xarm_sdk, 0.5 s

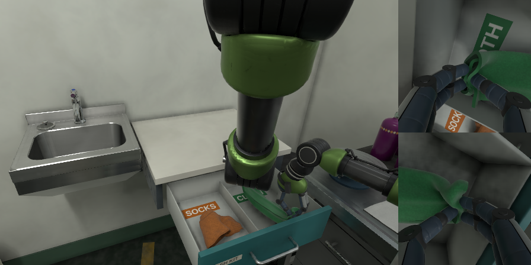R 275 -152 745, -28 -13 -95, -82 -48 30, 2, tips 0 -18 145, 12 1 147, -12 1 145. L 484 -106 745, 30 7 -95, -93 -21 -30, 1, tips 0 15 145, 12 -3 147, -12 -3 146. Base. Camera -132 389 1337, 81 -37 -46, -39 -92 4
right.set_servo_cartesian([274.7, -151.8, 745.4, 162.3, 1.7, -60.3])
right.set_gripper_position(14)
right.move_thumb(0.0, -17.9, 145.2)
right.move_index(11.5, 1.5, 146.7)
right.move_middle(-11.5, 0.9, 145.3)
left.set_servo_cartesian([484.1, -106.5, 744.9, -162.3, 0.2, -77.3])
left.set_gripper_position(7)
left.move_thumb(0.0, 15.0, 144.7)
left.move_index(11.5, -2.8, 147.0)
left.move_middle(-11.5, -3.5, 146.2)
base.move(0.0, 0.0, 0.0)

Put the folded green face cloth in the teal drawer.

right.set_servo_cartesian([285.7, -151.4, 705.1, 162.0, 1.0, -60.7])
right.set_gripper_position(2)
right.move_thumb(0.0, -7.7, 141.6)
right.move_index(11.5, -7.1, 142.9)
right.move_middle(-11.5, -3.6, 143.1)
left.set_servo_cartesian([495.2, -106.4, 705.0, -161.9, 0.1, -77.7])
left.set_gripper_position(0)
left.move_thumb(0.0, 5.4, 140.7)
left.move_index(11.5, 6.5, 142.7)
left.move_middle(-11.5, 4.4, 142.4)
